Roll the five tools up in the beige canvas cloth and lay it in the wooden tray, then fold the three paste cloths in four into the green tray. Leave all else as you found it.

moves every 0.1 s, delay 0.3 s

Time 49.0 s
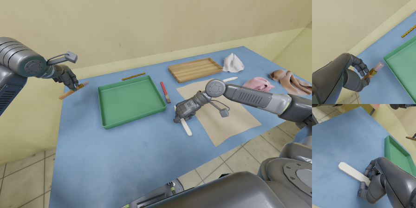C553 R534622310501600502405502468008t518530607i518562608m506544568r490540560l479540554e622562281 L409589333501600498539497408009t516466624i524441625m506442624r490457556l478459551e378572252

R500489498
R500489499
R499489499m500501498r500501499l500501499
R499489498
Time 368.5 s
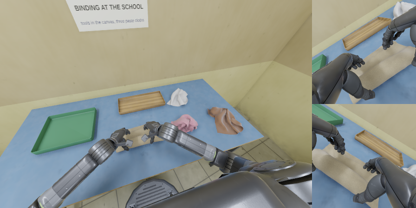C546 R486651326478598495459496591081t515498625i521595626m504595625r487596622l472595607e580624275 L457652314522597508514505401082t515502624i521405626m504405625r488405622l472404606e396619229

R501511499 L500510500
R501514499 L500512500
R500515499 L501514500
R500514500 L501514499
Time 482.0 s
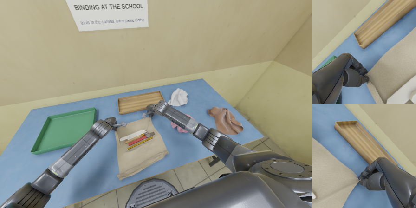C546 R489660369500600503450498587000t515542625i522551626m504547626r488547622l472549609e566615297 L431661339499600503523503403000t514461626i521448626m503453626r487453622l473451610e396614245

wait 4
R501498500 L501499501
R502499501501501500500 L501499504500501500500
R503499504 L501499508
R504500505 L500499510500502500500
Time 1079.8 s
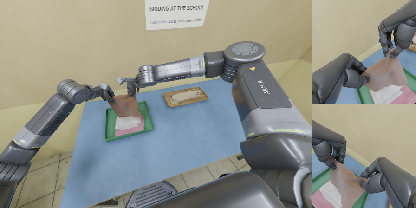C546 R462600362475597501455488588001t513538624i521552626m504556625r488552620l472549609e562538325 L439605352524596514508512401001t517464626i522447626m504449627r487452622l472451609e386591261

hold
hold
hold
hold
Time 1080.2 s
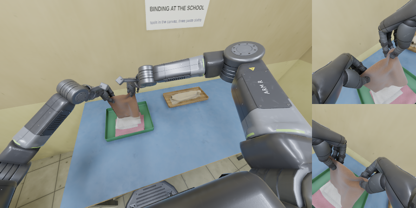C546 R462600362475597501455488588001t513538624i521552626m504556625r488552620l472549609e563538325 L439605352525596514508512401001t517464626i522447626m504449627r487452622l472451609e387591261

hold
hold
hold
R501498499
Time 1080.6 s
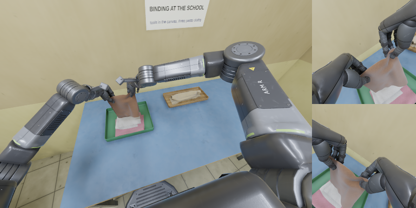C546 R462600362475597501455488588001t513538624i521552626m504556625r488552620l472549609e563538325 L439605352525596514508512401001t517464626i522447626m504449627r487452622l472451609e387591261

L501498499
Re500502500 Le500502502
R501498499e500504499 Le500505503
Re501506499 Le499507505
Re501506499 Le499508506
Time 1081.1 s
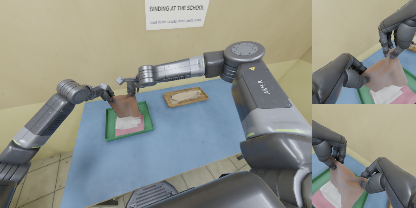C546 R462600362475597501455488588001t513538624i521552626m504556625r488552620l472549609e563538325 L439605352524596514508512401001t517464626i522447626m504449627r487452622l472451609e387591261

Re501507499 Le499509507
Re501509499 L500497499e499511508
Re502510499 Le499512509
R501498499e502511499 Le499512510
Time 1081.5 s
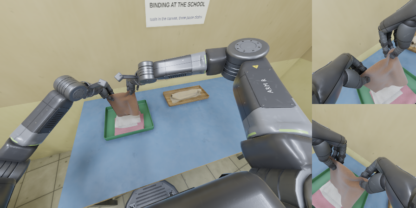C546 R462595361475597501455488588001t513538624i521552626m504556625r488552620l472549609e563535324 L439600351525596514508512401001t517464626i522447626m504449627r487452622l472451609e386589263

Re502511499 Le499512510
Re502512500 Le499512510
Re501512500 Le499512510
Re501512500 Le499512510
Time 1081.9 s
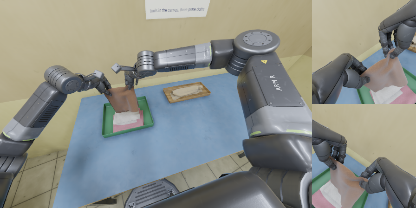C547 R462586360475597501455488588001t513538624i521552626m504556625r488552620l472549609e565531322 L440590350524596514508512401001t517464626i522447626m504449627r487452622l472451609e386585265

Re501512500 L501499499e499511510
R501499499e501510501 Le499509508
Re500508501 L500499499e499507506
R500500499 L500499499e500505505
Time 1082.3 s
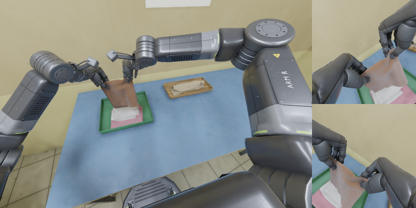C548 R463577357475597501455488588001t513538624i521552626m504556625r488552620l472549609e566526320 L440581347525596514508512401001t517464626i522447626m504449627r487452622l472451609e387580266

Le500504503
hold
hold
R501499499
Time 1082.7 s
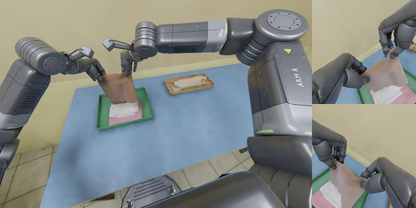C549 R464571355475597501455488588001t513538624i521552626m504556625r488552620l472549609e567523318 L441576345524596514508512401001t517464626i522447626m504449627r487452622l472451609e387577266

hold
hold
R502500496 L501501495
R503501491 L502501491
R504501486 L503501485
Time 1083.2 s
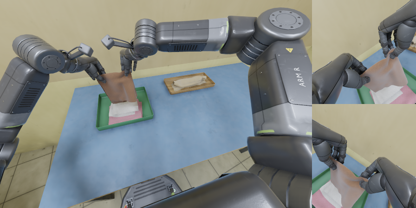C549 R464571355475597501455488588001t513538624i521552626m504556625r488552620l472549609e567523318 L441575345525596514508512401001t517464626i522447626m504449627r487452622l472451609e387577266

R504501482 L504500481
R505501480 L504502479
R505502479 L504503479
R505503479e505498498 L504504480
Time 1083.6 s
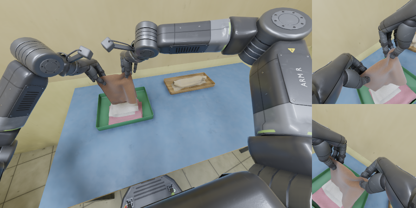C549 R465572351475597501455488588001t513538624i521552626m504556625r488552620l472549609e568523317 L442576341524596514508512401001t517464626i522447626m504449627r487452622l472451609e386578264

R505503479e504495497 L504503480
R506503480 L504503482
R506503482 L504503483
R505504485 L504504485499500501500
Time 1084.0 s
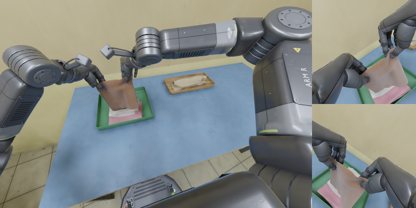C549 R466573343475597501455487588001t513538624i521552626m504556625r488552620l472549609e570522316 L444578333524596514508512401001t517464626i522447626m504449627r487452622l472451609e384580261

R505505487499500500500 L504505486
R505505487 L504505487
R505505487 L504505487
R504505487 L503505487499500500500
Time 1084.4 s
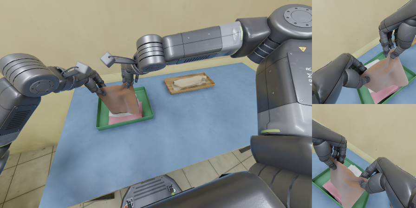C549 R468575337475597501455488588001t513538624i521552626m504556625r488552620l472549609e572522316 L445579327524596514508512401001t517464626i522447626m504449627r487452622l472451609e382581258

R504505488499500500500 L503505487
R504505489 L503506489
R504505491498500499500 L503506491499500499500
R503506494498500499500 L501506493498500499500
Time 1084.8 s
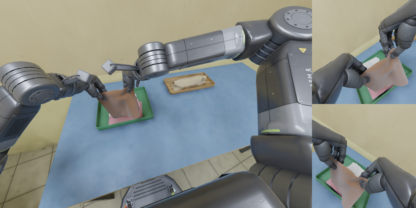C549 R469577332475597500455488589001t513538624i521552626m504556625r488552620l472549609e572522316 L446582322524596513508511401001t517464626i522447626m504449627r487452622l472451609e382583256

R501506496498500499500 L500505496497500499500
R500507499498500499500 L499506499497500500500
R500507502497500499500e499501501 L499507502497501500500
R500507505497500499500e498501501 L499508504497501499500
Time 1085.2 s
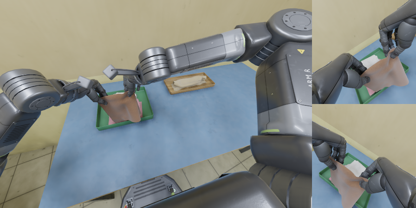C549 R470579329475597498455490589001t513538624i521552626m504556625r488552620l472549609e573523317 L447584320525596511509509401001t517464626i522447626m504449627r487452622l472451609e381584255

R499507507497500499500 L498508507497500499500
R499508508496500499500 L497508508497500499500
R498509510496500499500 L496508510496500499500
R498508511496500499500 L497507510496500499500
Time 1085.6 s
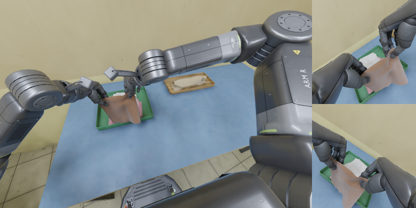C549 R470582331476597495455494589001t513538624i521552626m504556625r488552620l472549609e572524317 L447587321526596507508505400001t517464626i522447626m504449627r487452622l472451609e381585254

R498507511497500499500 L497507511496500499500
R498507510497500499500 L497507510497500499500
R498506509497500499500 L497506510497500499500
R498506510496500499500 L497506510497500500500
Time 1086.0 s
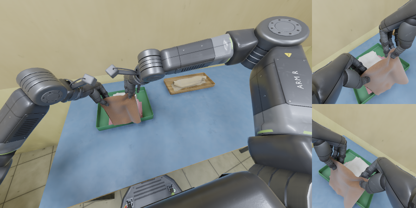C549 R468587335478597489455500589001t513538624i521552626m504556625r488552620l472549609e570527319 L445591325527596501508499400001t517464626i522447626m504449627r487452622l472451609e383586256

R498506511497500499500 L497506510497500500500
R498507511497500499500 L497506511497500499500
R498507511497500499500 L497506511497500499500
R498506511497500499500 L496506511497500499500
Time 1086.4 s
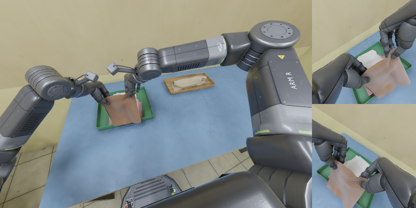C549 R467590339479596484455505589001t513538624i521552626m504556625r488552620l472549609e569529320 L444594329528596497508495400001t517464626i522447626m504449627r487452622l472451609e384586257

R498505511498500499500e493503502 L496506511498500500500
R498504511498500499500e495500501 L496505511498500500500
R498504510498500499500 L496504510498500500500
R499503508498500500500 L497503508
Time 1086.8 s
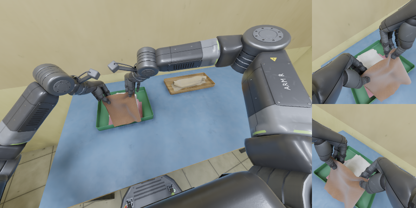C549 R466592342480596481455509589001t513538624i521552626m504556625r488552620l472549609e567531320 L443596332530595493508491401001t517464626i522447626m504449627r487452622l472451609e385586258

R499502506 L498502506499499500500
hold
hold
R501499500 L500499500500500500500
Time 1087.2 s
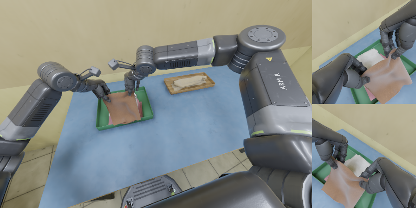C549 R465594346481596478455511589001t513538624i521552626m504556625r488552620l472549609e565532321 L442598336530595491508488401001t517464626i522447626m504449627r487452622l472451609e387586260

hold
hold
hold
hold
hold
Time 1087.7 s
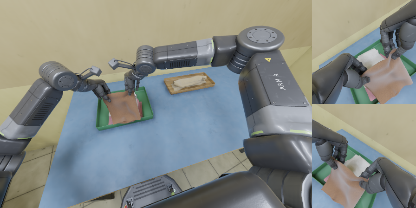C549 R465594346481596478455511589001t513538624i521552626m504556625r488552620l472549609e565532321 L442598337530595491508488401001t516464626i522447626m504449627r487452622l472451609e387586261

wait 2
R501499502499500499500 L499499501499500500500
R500500505 L498500504
R499501508498500499500 L497501509498500499500
R498502511497500499500 L497502512498500499500
R497503514497500499500 L496502514497500499500
R497504515497500499500 L496502515497500500500
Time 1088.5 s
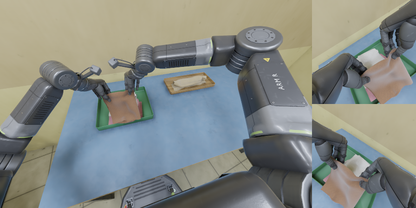C549 R465594347481596477455513589001t513538624i521552626m504556625r488552620l472549609e564532321 L442598338530595490508487401001t517464626i522447626m504449627r487452622l472451609e387586261

R497504515497500499500 L496504516496500499500
R497504515496500499500 L496505516496500499500
R497505514496500499500 L496505515496500499500
R497507514496500499500 L496505514497500499500
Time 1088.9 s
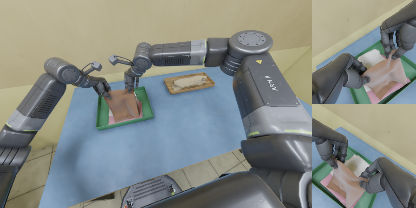C549 R463596353483595473456517588001t513538624i521552626m504556625r488552620l472549609e561534322 L441600343532594486508482402001t516464626i522447626m504449627r487452622l472451609e390585265

R497508514497500499500 L496507513497500499500
R497508513497500499500 L496508513497500499500
R497509512496500499500 L496509513496500499500
R498510512496499499500 L496510512496500499500
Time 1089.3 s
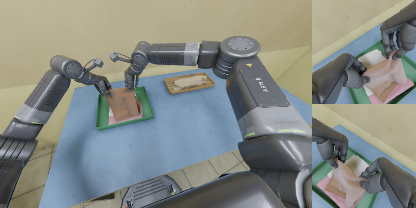C549 R462599359484593467456523587001t513538624i521552626m504556625r488552620l472549609e556539323 L439603349534592480507476403001t516464626i522447626m504449627r487452622l472451609e394583269

R498511512496500499500 L497511511496500499500
R498511512496500499500 L497510511496500500500
R498511512496500499500 L496510511496500499500
R498511511495500499500e481510500 L496510510496500499500
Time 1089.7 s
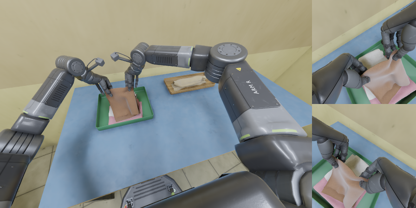C549 R461603363486592462456528585001t513538624i521552626m504556625r488552620l472549609e552542324 L438606354535590475507471404001t516464626i522447626m504449627r487452622l472451609e397582272

R498512511495500499500 L496512509496500499500
R498512511495500498500 L497511510495500499500
R498511510496500498500 L497511509496499499500
R498509509497500499500 L498510508496499499500
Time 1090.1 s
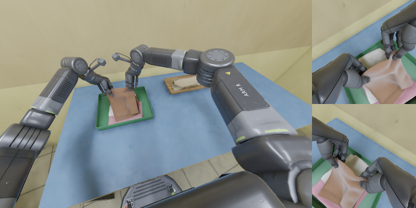C549 R459608368487589456457535583001t513538624i521552626m504556625r488552620l472549609e544548324 L436611358536588469506465407001t516464626i522447626m504449627r487452622l472451609e402580277

R499508506497500499500 L498508506497500500500
R500506503 L499505504498500500500
R501503501499500500500
hold
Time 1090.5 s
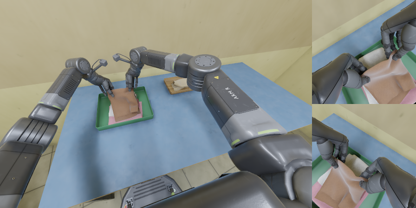C549 R458612371489586451457540581001t513538624i521552626m504556625r488552620l472549609e537552323 L436616361538585464506459409001t516464626i522447626m504449627r487452622l472451609e407578280

L500499499
hold
hold
hold
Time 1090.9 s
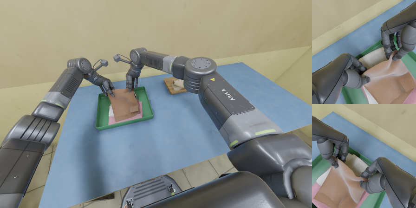C549 R458614372489586450457541580001t513538624i521552626m504556625r488552620l472549609e536553323 L435616362538585463506458409001t516464626i522447626m504449627r487452622l472451609e408578281

R501500501 L500500500499500500500
R500503502499500499500 L499502502
R499506504498500499500 L498505503498500500500
R499507504498500499500 L497506504498500499500
R500507505498500499500 L498506505498500499500
R500508504498500499500 L499505506498500499500
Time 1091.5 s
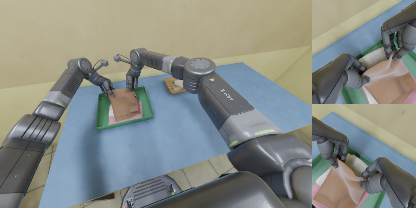C549 R458615372489585449458542580001t513538624i521552626m504556625r488552620l472549609e532554322 L435617363538585463506457410001t516464626i522447626m504449627r487452622l472451609e409577282

R500506504 L499505504
R501505502499500500500 L499503502499500500500
hold
L500499499
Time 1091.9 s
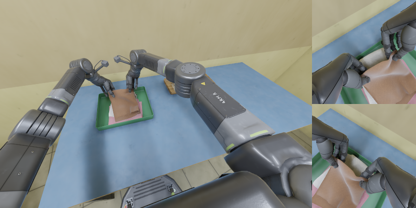C549 R457617374490584447458545579001t513538624i521552626m504556625r488552620l472549609e527557320 L435620365539583460505455411001t516464626i522447626m504449627r487452622l472451609e413575285

L500499499
hold
hold
hold
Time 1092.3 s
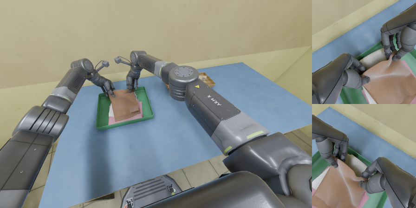C549 R457619375490583446458546578001t513538624i521552626m504556625r488552620l472549609e523558319 L434621366539582459505454412001t516464626i522447626m504449627r487452622l472451609e415573286

hold
Rt504518493i499488495m500497498r500502501l500502501 Lt501477491i498511495m500506496r500498500l499498500
Rt503504498i500503500m500504500r499509501l498510502 Lt500492496i499499499m499495499r499489501l498490501
R502499499t503489500i500515500m500513500r499517501l499520501 L500498499t499509499i499484501m500486500r500480500l499479501
R501499500t502483500i500519500m500513500r500514500l500522500 L500498500501500501500t499515499i499483500m500483499r499476501l500478500
R500499500501500501500t501481501i500519499m500513500r500510500l502515499 L501497501t498519500i499482499m501486499r501485499
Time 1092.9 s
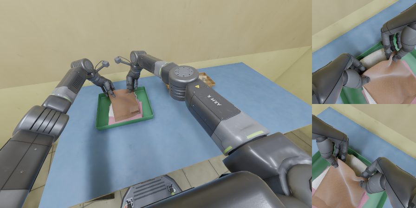C549 R457619375490584446458546579001t513539624i521553626m504557625r488555621l472552610e523558319 L434621366539582459505454411002t516463625i522446626m504447626r487449622l472449609e415573286

R499499500502500501500t500490500i500510499m500506500r500506500l501508499 L501497501502500500500t499510500i500492499m500490499r501493499l501492499
R501499502503500501500i500503499l501503499 L500497502503500500500
R500498502504500501500 L500498504504500501500i500501500l501498500
R499497505506500502500 L498497506506500502500
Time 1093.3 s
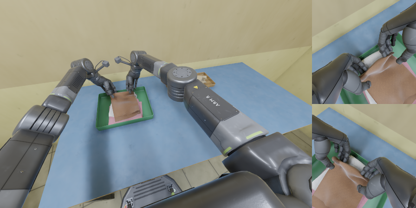C549 R457619376489584447458544579036t515521624i521573626m504572625r487570621l472573610e522559318 L434621367539583460505455411036t515479624i521427626m504430625r487428622l472427609e416572286

R500497508507500502500 L497496508507500502500
R500497511508500502500 L496495510508500502500
R499497510509500502500 L496495511508500502500
R499496510509500502500 L496494510509500503500
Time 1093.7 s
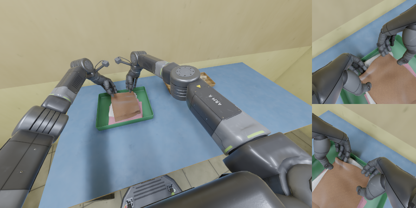C549 R457619379488587453457538582036t515521624i521573625m504572625r487572621l472575609e525558319 L433620370537587466506462408036t515479624i521428626m504427625r488427621l472425609e415573286

R501496509508500503500 L496494508509500503500
R501494507508500503500 L497493505508500502500
R501492505507500502500 L497491504507500502500
R501490504507500502500 L497489503506500502500
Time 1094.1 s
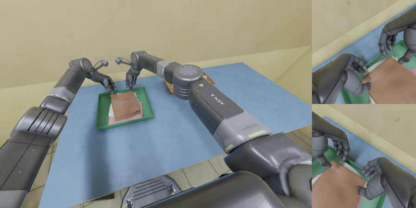C549 R456618384485592463456527586036t515521624i521573625m504572625r487573621l472575609e527558320 L431619375534591476507473404036t515479624i521428626m504427625r488427621l472425609e413574285

R501491503505500502500e507493501 L498490502506500502500
R502492502504500501500 L499492501505500501500
R501493500503500501500 L499493500
R501496499 L500495499501500500500
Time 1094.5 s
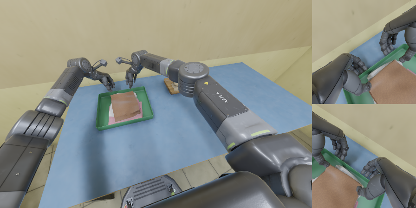C549 R456615387483594472455518588036t515521624i521573625m504572625r487573621l472575609e532556322 L429616377531594485508481402036t515479624i521428626m504427625r488427621l472425609e410575283

L500497499
hold
R501499498
hold
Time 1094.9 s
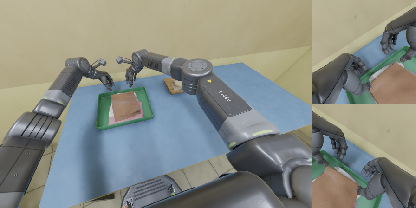C549 R456614388482595474455516588036t515521624i521573625m504572625r487573621l472575609e534554322 L429615377531594487508484402036t515479624i521428626m504427625r488427621l472425609e409576282

hold
hold
hold
R501498498 L502498498
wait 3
R504492498502500500500t500496500i500503500m500504500r500504500l500504500 L499493497502500501500t500502500i500497500m500498500r500497500l500497500e493498497
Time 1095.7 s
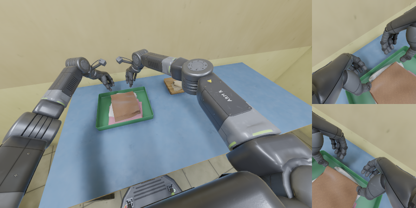C549 R456614388482595474455516588036t515521624i521573625m504572625r487573621l472575609e534554322 L429615377531594487508484402036t515479624i521428626m504427625r488427621l472425609e409576282

R507485496503500501500t500491500i500509500m500509500r500510500l501506500 L497485494503499501500t500508500i500492500m500492500r500491500l500492500
R512475494505501501500t500486500i500514500m500514500r500514500l500514500 L495474489505499502500t500513500i500486500m500487500r500486500l500487500
R516470490506501502500t500483500i500517500m500517500r500516500l501513499 L495468485506499502500t500517500i500483500m500483500r500484500l501488499
R521467489508501502500t500482500i500516500m500518500r500516500l500513497 L493466480507499503500t500518500i500482500m500482500r500484500l501488497
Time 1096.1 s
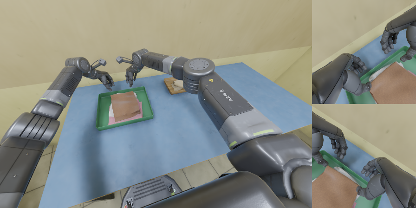C549 R457611387482595476455514588043t515518624i521576625m504576625r487576621l472578609e538552323 L429612376530595489508486401041t515481624i521425626m504425625r488424621l472422610e406576281

R524470487508501502500t500482500i500518500m500518500r500515500l500512495 L492468478508499503500t501517500i500486500m500482500r500482500l500488495
R526476485507501502500t500485499i500514499m500514500r500514500l499511495e539476496 L492474476508499503500t501516498i500486498m500485500r500484500l499488495
R527481484506501502500r500510500 L493481476507499503500l499491496
R528485483506501502500m500504500 L492486474506499502500
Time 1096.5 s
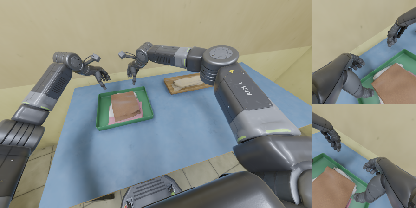C549 R463601385479597485456505590080t515499624i521594625m504595625r487594622l473593607e548545324 L426602371527596497510494401079t515500625i521406626m504406625r488406622l473408608e399576276

R529487482506501502500 L492488471505499502500l500497498
R529488481505501501500 L492488469505499502500m500499500
R529488479505501501500 L494487468504499502500
R530488478504501501500e534491487 L494488468504499501500
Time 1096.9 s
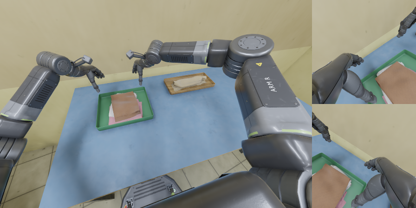C549 R475594378476597495458494591096t515488623i521606624m504606626r487607622l472602603e568535321 L422595361523597508512505401096t515512623i521395624m504394625r488393622l472397603e387580265

R531489477504501501500 L494488467503499501500
R532490475503502500500 L494489466503499501500
R532492473503502500500 L495490465503499501500
R534491472503502500500 L495491463503499501500
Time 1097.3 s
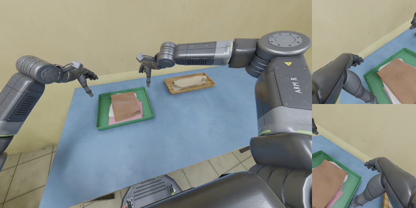C549 R486589371474597502460487591096t515488623i521606624m504606626r487607622l472602603e582532316 L419591349521597515513512402096t516512623i521395624m504394625r488393622l473398603e380581255

R535492471503501501500 L496492460502499501500
R534493470502501501500e536504475 L496492458502498501500e482492464
R534496469502501500500e535505473 L497493456503498500500
R535497467502501500500e536507469 L496494455503499500500
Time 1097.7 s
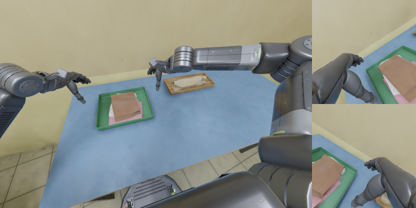C549 R499586360474596508462483591096t515488623i521606624m504606626r487607622l472602603e598534308 L417587335519596519515516402096t516512623i521395624m504394625r488393622l473398603e373581243

R535497465503501500500e537515466 L495496455502499501500
R534497466503501500500e535517464 L496497457502499501500
R532498469503501500500 L497499460502499501500
R526498476502501500500 L499500468502499500500
